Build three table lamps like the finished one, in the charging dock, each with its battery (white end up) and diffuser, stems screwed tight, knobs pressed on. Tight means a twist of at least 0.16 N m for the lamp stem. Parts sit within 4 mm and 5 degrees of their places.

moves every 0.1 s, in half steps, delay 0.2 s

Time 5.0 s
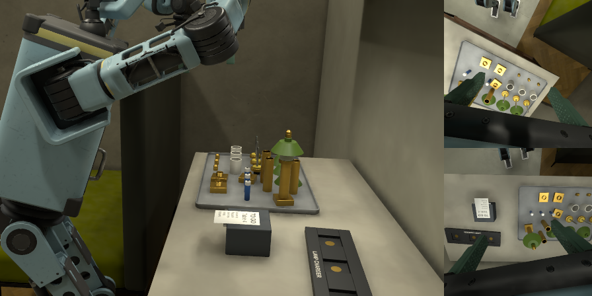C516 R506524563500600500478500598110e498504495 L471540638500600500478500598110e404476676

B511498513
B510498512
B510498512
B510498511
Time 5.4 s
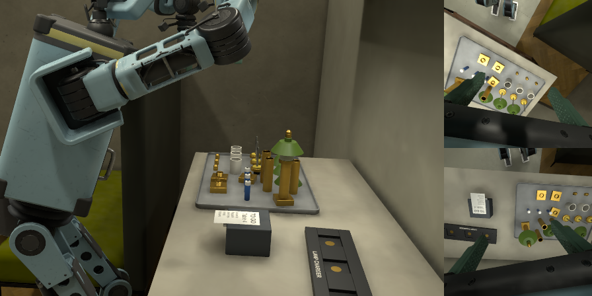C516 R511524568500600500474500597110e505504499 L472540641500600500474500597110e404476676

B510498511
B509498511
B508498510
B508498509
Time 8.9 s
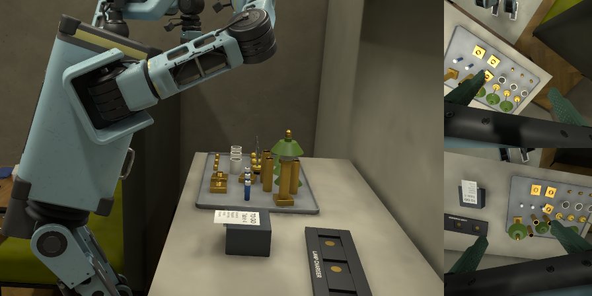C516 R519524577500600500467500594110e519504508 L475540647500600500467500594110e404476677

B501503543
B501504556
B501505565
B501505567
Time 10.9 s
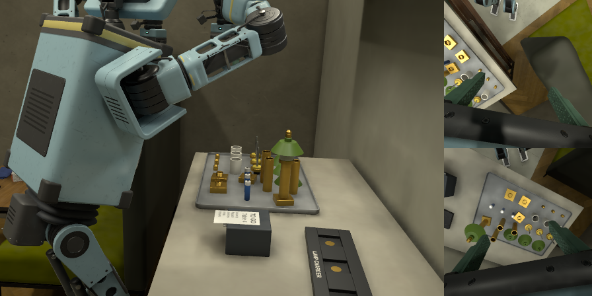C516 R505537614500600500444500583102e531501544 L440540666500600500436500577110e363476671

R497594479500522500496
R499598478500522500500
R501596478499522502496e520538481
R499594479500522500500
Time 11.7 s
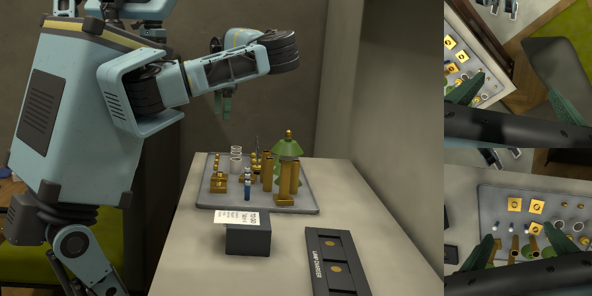C516 R504577605500600500475500597086e539517536 L440540666500600500436500577110e363476670

R499590488500520500497
R498586490500518500500
R500574496500516500500
R501562498500514500500e502526510
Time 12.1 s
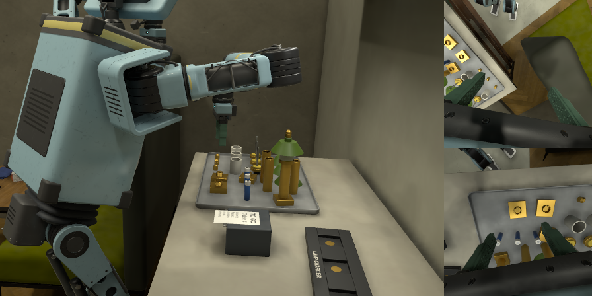C516 R504597602500600500490500599079e541526535 L440540666500600500436500577110e363476670

R500550500500512500497
R499538502500508500500
R500526500500506500500
R500514500
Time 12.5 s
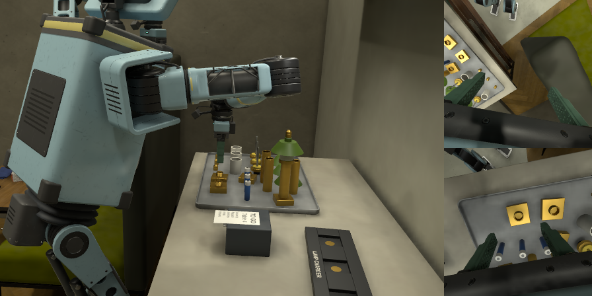C516 R504608602500600500499500600076e541531537 L440540666500600500436500577110e363476670

R500504500
hold
hold
R500508500
R500518500500500500503
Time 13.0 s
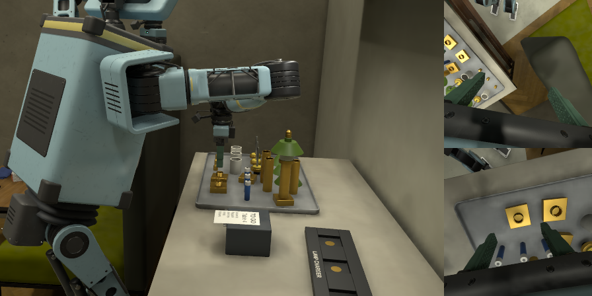C516 R504610602500600500500500600076e541532538 L440540666500600500436500577110e363476670

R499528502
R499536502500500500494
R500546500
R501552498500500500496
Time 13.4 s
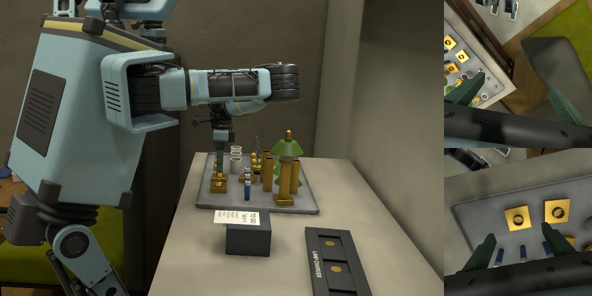C516 R504616602500600500500500600075e541536539 L440540666500600500436500577110e363476670

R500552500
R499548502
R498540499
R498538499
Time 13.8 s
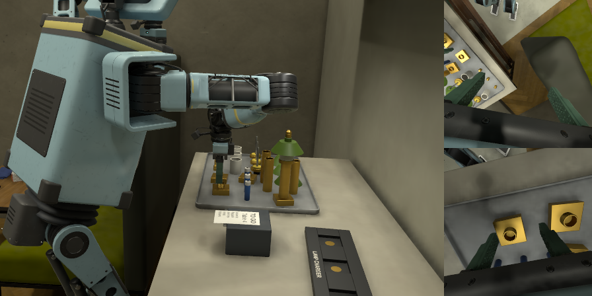C516 R504626602500600499500501600072e540542540 L440540666500600500436500577110e363476670

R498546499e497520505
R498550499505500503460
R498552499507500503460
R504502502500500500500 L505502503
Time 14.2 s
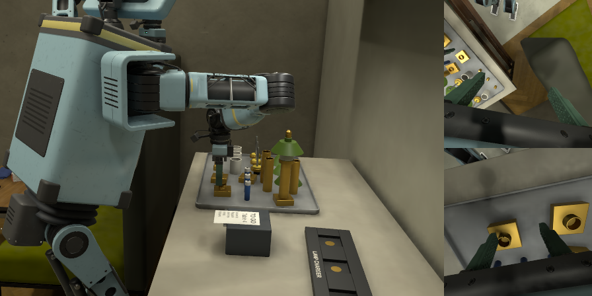C516 R504626602502600496500504600071e540541543 L439540666500600500436500577110e363476671

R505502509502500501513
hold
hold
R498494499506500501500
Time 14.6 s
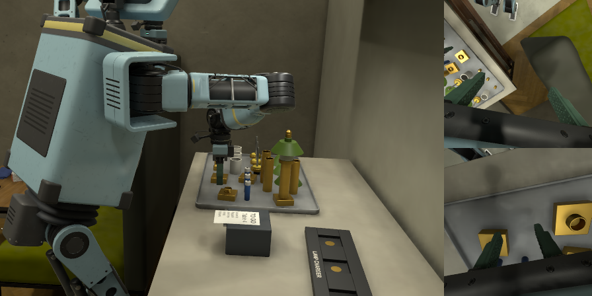C516 R505627602502600492500508600070e539542545 L440541667500600499436500577110e363477671

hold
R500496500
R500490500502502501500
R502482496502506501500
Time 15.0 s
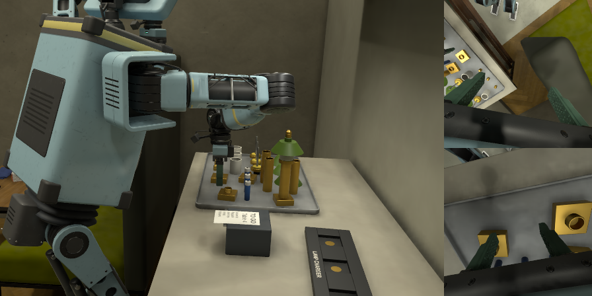C516 R504626601502600495500505600071e540541543 L440540666500600500436500577110e363476670

R502476490502506501504
R508474484503508499500
R510472478504510500500
R513478471504510502500
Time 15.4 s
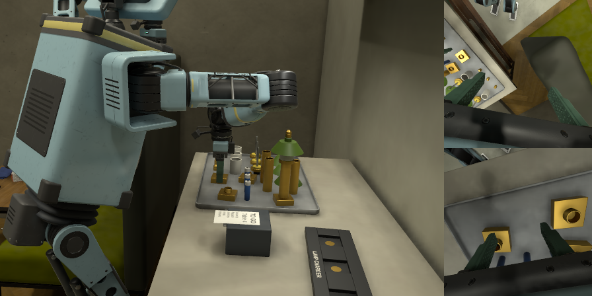C516 R505622599501600496505503600075e541539539 L440540666500600500436500577110e363476671

R517486464504512502503
R518494462504512502500
R517498464502510501500
R514500469502508501500e501494461 L500500500
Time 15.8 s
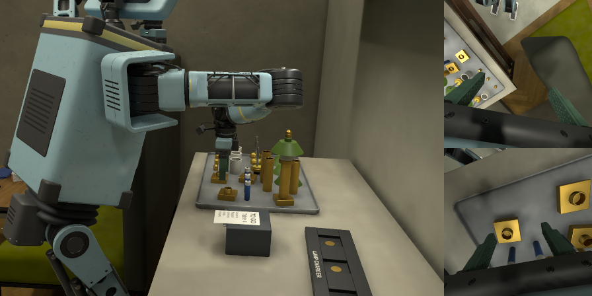C516 R509618592500600500513500599078e543537528 L440540666500600500436500577110e363476671

R512500475502506501500
R511498481502504501500
R507502485500504500504
R506500492
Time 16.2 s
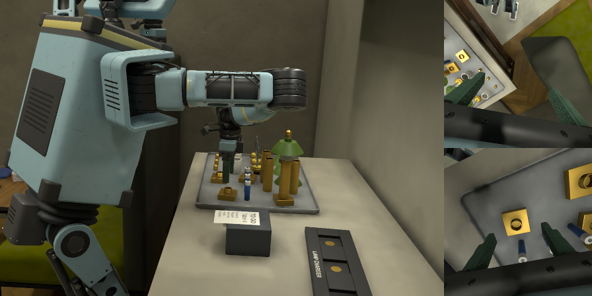C516 R511618587500600501518499598078e543536520 L440540666500600500436500577110e363476670

hold
R500500500500500500497
hold
hold
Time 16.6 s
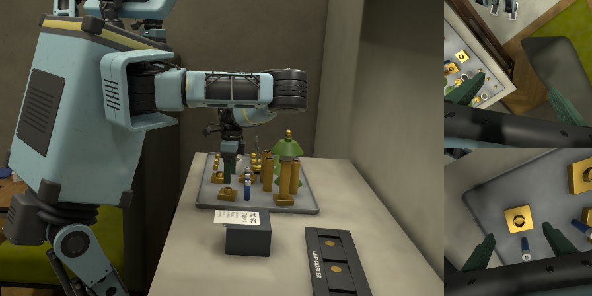C516 R512618585500600501519499598079e543536519 L440540666500600500436500577110e363476670

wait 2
R500506500
R499510502500500500503
R499512502
R500512500500500500496
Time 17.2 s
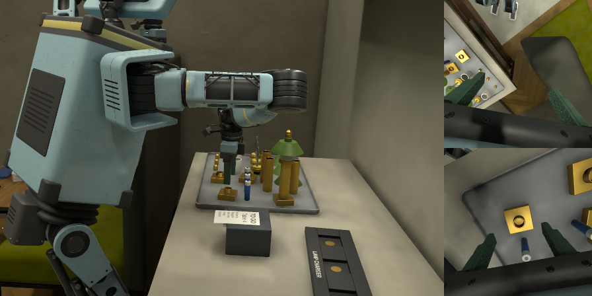C516 R512619586500600501519499598082e543537519 L440540666500600500436500577110e363476670

R500512500500500500494
R500512500
R500512500
R500512500
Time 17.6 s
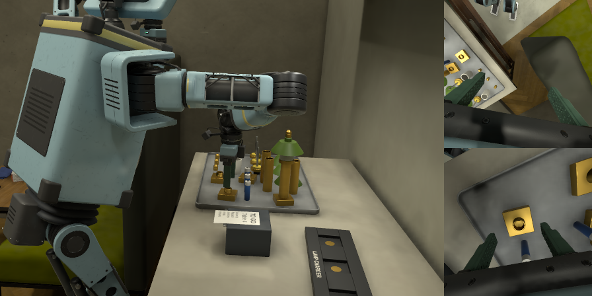C516 R512621586500600501519499598076e543538520 L440540666500600500436500577110e363476670

R500512500
R500512500
R502512501500498500503
R501512503
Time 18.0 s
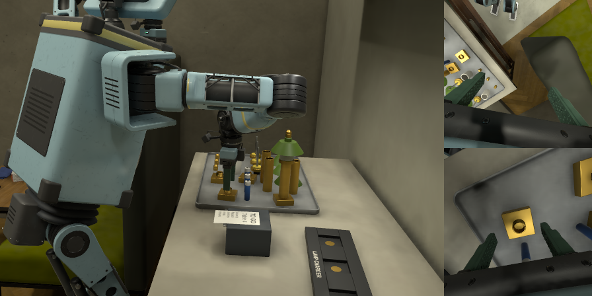C516 R512624586500600501519499598076e543540520 L440540666500600500436500577110e363476670

R499512502500500500496
R498512499
R498512499
R499512502
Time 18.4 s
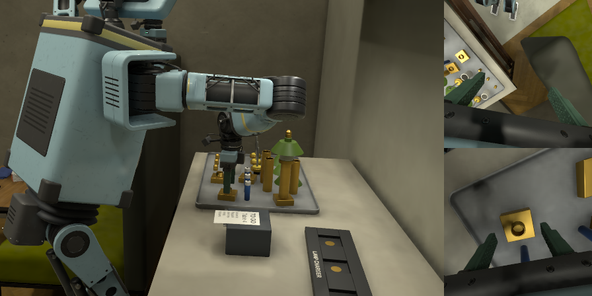C516 R512626586500600501519499598075e543541521 L440540666500600500436500577110e363476670

R501510503
R502510501
R500512500498498499503
R499512502498498499497
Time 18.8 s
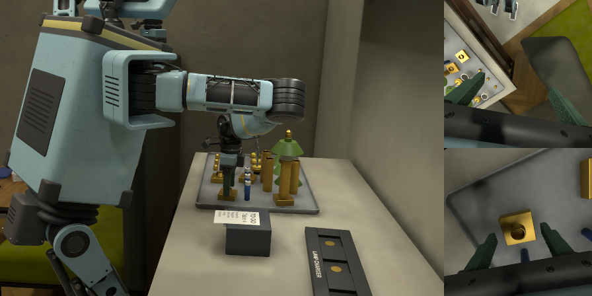C516 R512629586500600501518499598075e543543522 L440540666500600500436500577110e363476670

R499512502500500500500
R500512500
R500512500
R500510500e501500507
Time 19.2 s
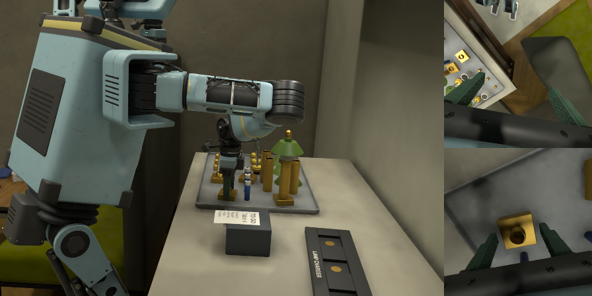C516 R512631586500600501518499598072e542544523 L440540666500600500436500577110e363476670

R500508500
hold
hold
hold
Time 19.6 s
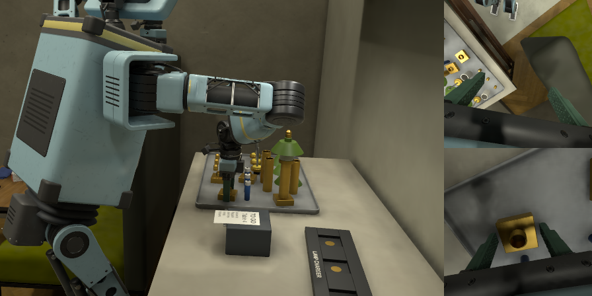C516 R512633587500600501518499598072e543544524 L440540666500600500436500577110e363476671

R500502500499500502460
R500500500500500500460
R499500502500500500460
R500500500500500500460
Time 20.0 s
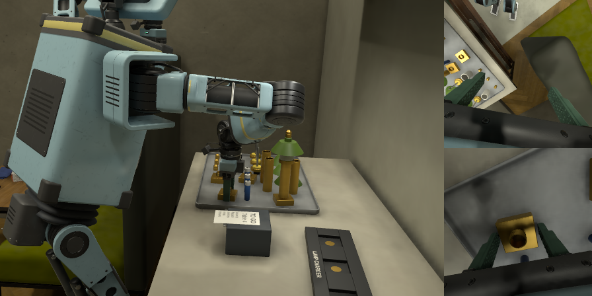C516 R512633587500600501518499598056e543544524 L440540666500600500436500577110e363476671

R500500500500500500490
R500500500500500500490
R500500500500500500490
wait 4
R500486500
R500472500
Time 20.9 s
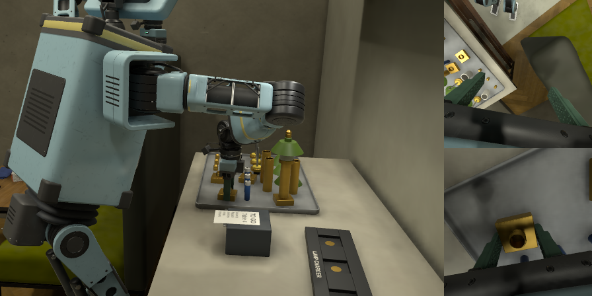C516 R512633587500600500518500598055e543545524 L440540666500600500436500577110e363476671

R499456502
R498444499
R500424500
R502408496e499448482
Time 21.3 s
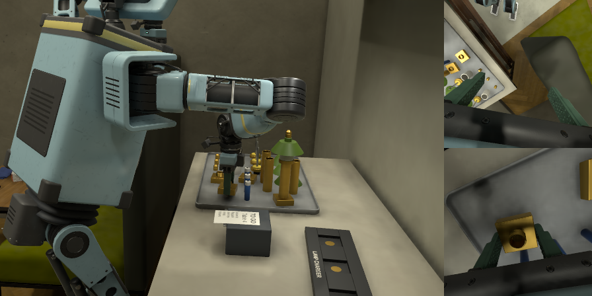C516 R512625587500600501518499598055e543540522 L440540666500600500436500577110e363476671

R507406485
R515410467498502499500
R529426447500514500500
R538450427500524500500
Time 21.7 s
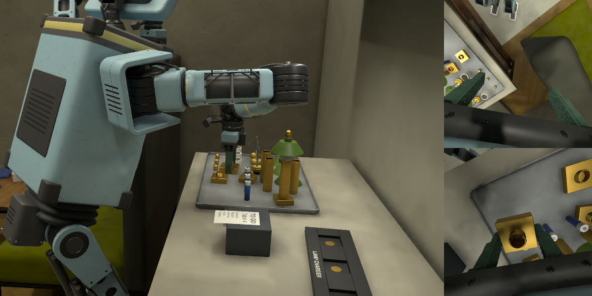C516 R514605583500600500519499598055e542530514 L440540667500600500436500577110e363477671

R541470416500528500500e475496393
R541482411498530499500
R540488408497530501500
R537492407499530502500
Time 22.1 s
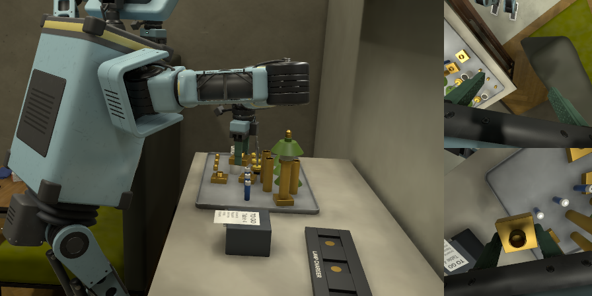C516 R522597566500600501538499593055e537529491 L440540666500600500436500577110e363477671

R539492406500530500500
R541494407498530499500
R541496407498530499500
R539498406500530500500
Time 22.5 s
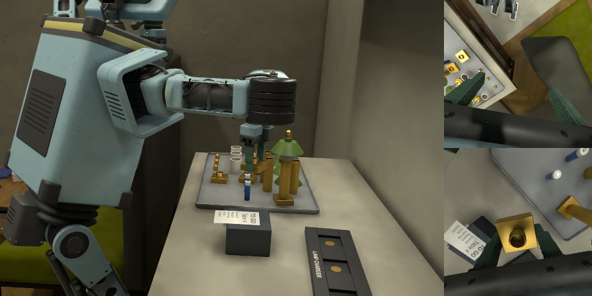C516 R531596546500600500557500582055e525536469 L440540666500600500436500577110e363477671

R538498405500530500500
R538500405498528499500
R539500406498528499500
R538500409500530500500e440528463 Le500498500
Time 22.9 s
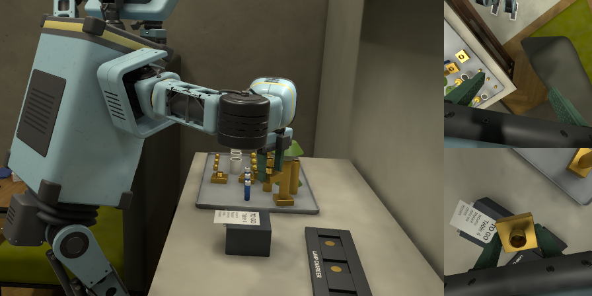C516 R539596525500600500574500567055e510542454 L440540666500600500436500577110e363477671

R538502409500530500500
R537504411498530499500
R536506409498530499500e457518482
R538504408500530500500
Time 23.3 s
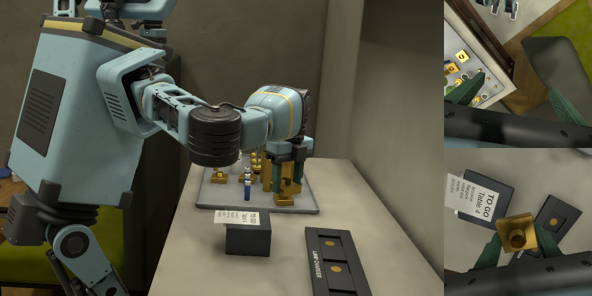C516 R547597505500600500587500549055e498547446 L440540666500600500436500577110e363476671

R538502405500530500500
R538500403498530499500e476510489
R539502406498528499500
R539504410500528500500
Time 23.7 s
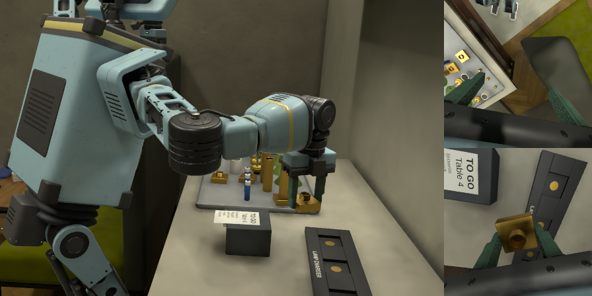C516 R556598485500600500596500528055e491550443 L440540666500600500436500577110e363477671

R537504411500528500500e496502498 Le500498500
R533506410498528499500
R530506417499526497500
R527504429499522497500e508498502
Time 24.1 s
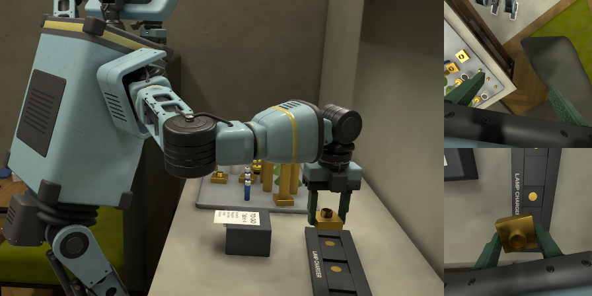C516 R563599465499600501600501507055e490550443 L440540666500600500436500577110e363477671

R522500442498518499500
R520500456498516499500
R516498466500512500500
R511498476500508500500
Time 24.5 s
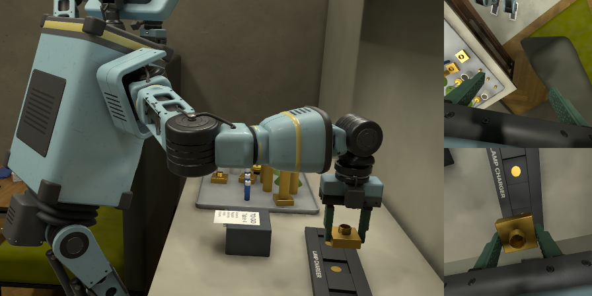C516 R568600452500600500600500492055e492549444 L440540666500600500436500577110e363477671

R506498487
hold
hold
hold
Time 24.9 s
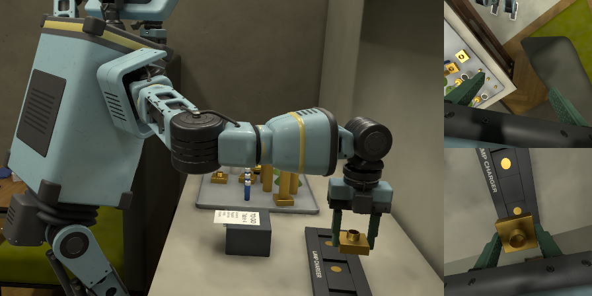C516 R570600448500600500599500489055e493548444 L440540666500600500436500577110e363477671

R500506500
R502514501e501508503 Le500498500
R502524501
R502532501
R500542500
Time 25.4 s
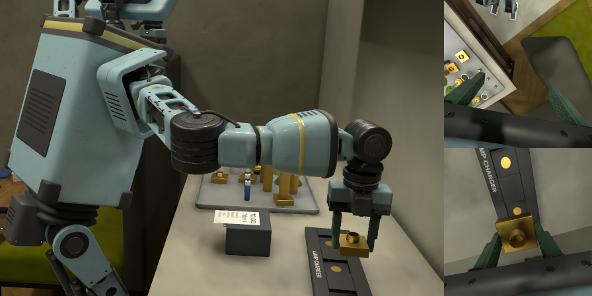C516 R570603448500600500599500489055e493550444 L440540666500600500436500577110e363476671

R501548503
R499552502e503510503
R499552502
R499548502
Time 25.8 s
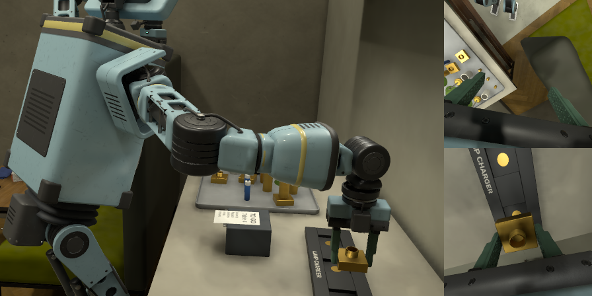C516 R570613449500600500599500489055e494550445 L440540666500600500436500577110e363476671

R498544504
R498534504
R499526502
R500520500e503508503
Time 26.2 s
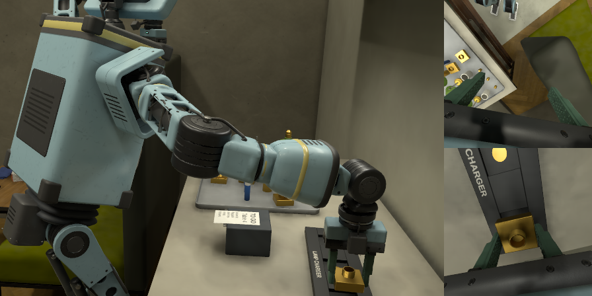C516 R570623449500600500599500489055e495551446 L440540666500600500436500577110e363476671

R500514500
hold
hold
hold
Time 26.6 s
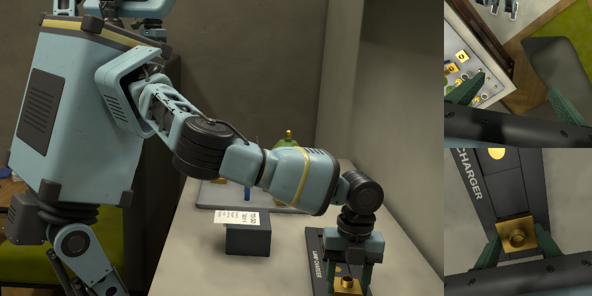C516 R570628449500600500599500489055e496552446 L440540666500600500436500577110e363475671

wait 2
R500500500
R500502500
R500502500
R500504500
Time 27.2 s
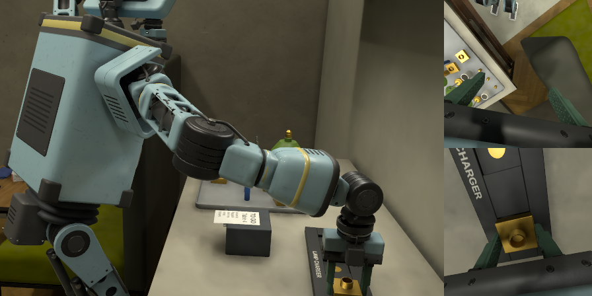C516 R570628449500600500599500489055e496552446 L440540666500600500436500577110e363475671

R500504500
R500502500
R500502500
R500502500
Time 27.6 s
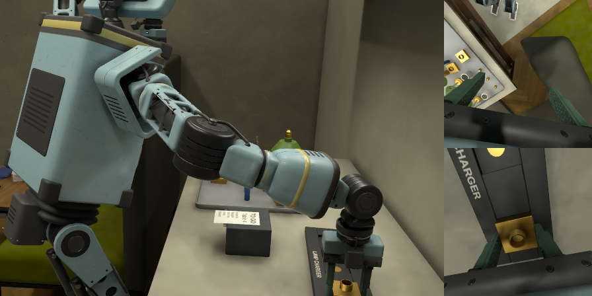C516 R570629449500600500599500489055e496552446 L440540666500600500436500577110e363475671

R501504503
R501506503
hold
R500498500500500500500
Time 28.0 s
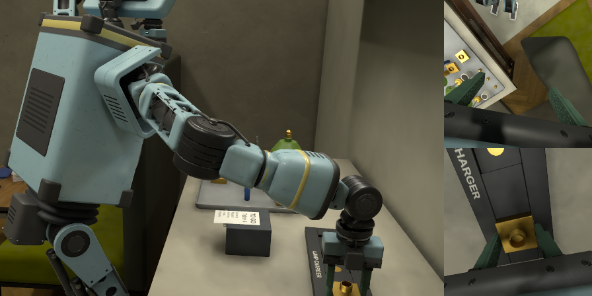C516 R570630449500600500599500489055e496552446 L440540666500600500436500577110e363475671

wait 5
R501498503
R501500503
R501504503
hold
hold
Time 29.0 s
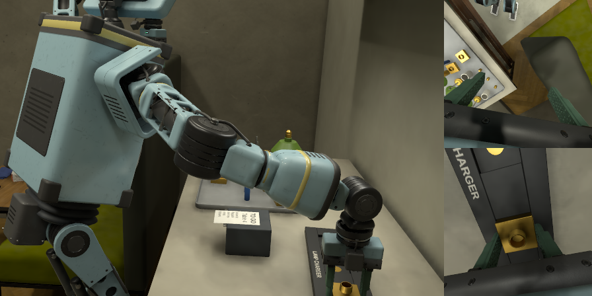C516 R570630449500600500599500489055e497552446 L440540666500600500436500577110e363475671

hold
R500506500
R500504500
hold
R500504500
R498504499
R500504500
hold
R502506501
R501504498
hold
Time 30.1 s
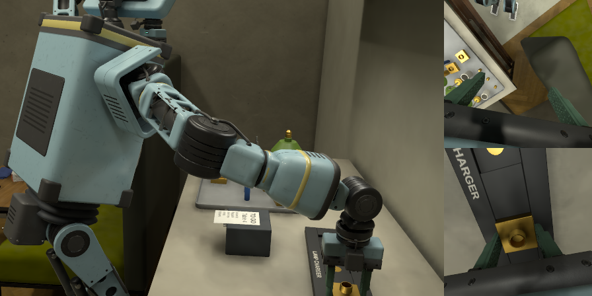C516 R570630449500600500599500489055e497552447 L440540666500600500436500577110e363475671

R499506497
hold
R498504499
R496504498
R497506501
hold
R497504503
R498506504
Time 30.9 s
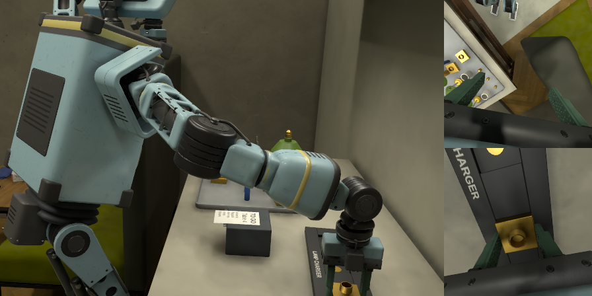C516 R570630449500600500599500489055e497551446 L440540666500600500436500577110e363475671

hold
R501504503
hold
R503504503
R504506502
R504504500
hold
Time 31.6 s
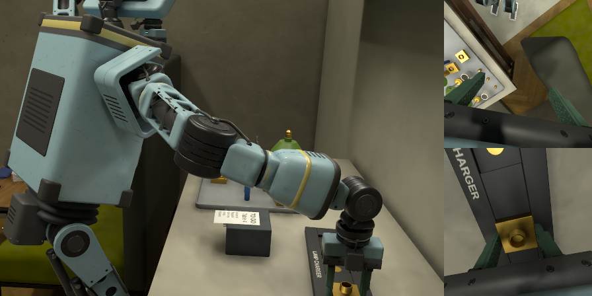C516 R570630449500600500599500489055e497551447 L440540666500600500436500577110e363475671

R503504497
hold
R504504495
R503504495
R501506494
hold
R498504495
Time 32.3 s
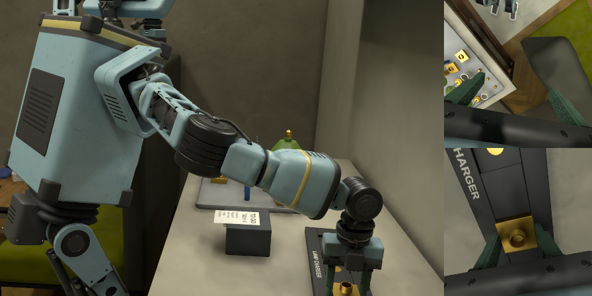C516 R570630449500600500599500489055e497551447 L440540667500600500436500577110e363475671

R496506494
hold
R495506497
R494506499
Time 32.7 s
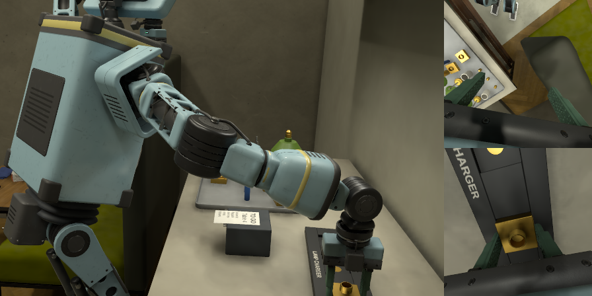C516 R570630449500600500599500489055e497551446 L440540666500600500436500577110e363475671

R493506501
R492506503
R491506505
R493506506
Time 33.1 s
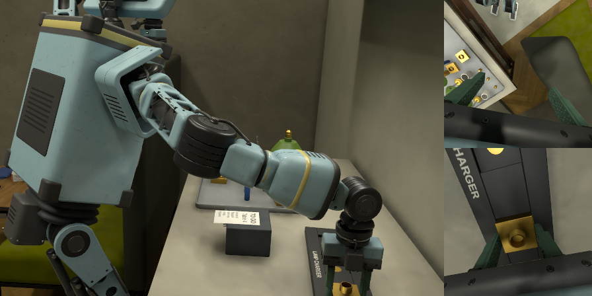C516 R570630449500600500599500489055e496551446 L440540666500600500436500577110e363475671

R497506505
hold
R500504504
R501504503
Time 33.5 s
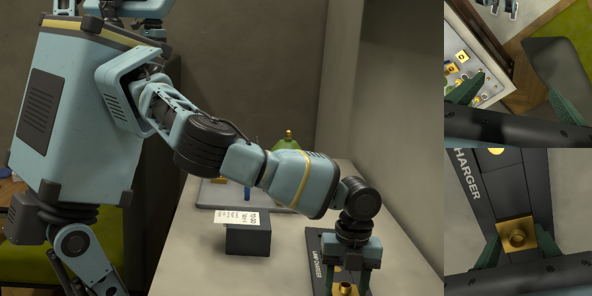C516 R570630449500600499599500489055e496551446 L440540666500600500436500577110e363475671

R503504499
R501504498
R502504496500498500500
hold
hold
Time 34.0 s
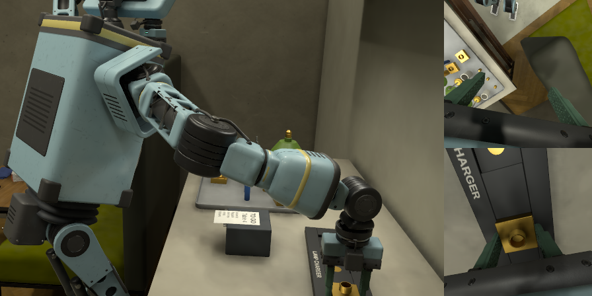C516 R570630449500600500599500490055e497551446 L440540666500600500436500577110e363475671

R503506499
hold
R504506495
R504504495
hold
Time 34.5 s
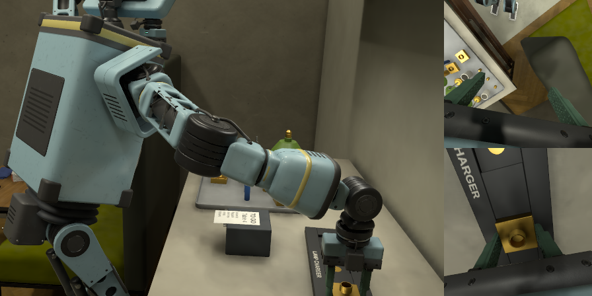C516 R570630449500600500600500490055e497551447 L439540667500600500436500577110e363475671

R506504492
R507506490500500500500
hold
R502506492
R500506496500502500500
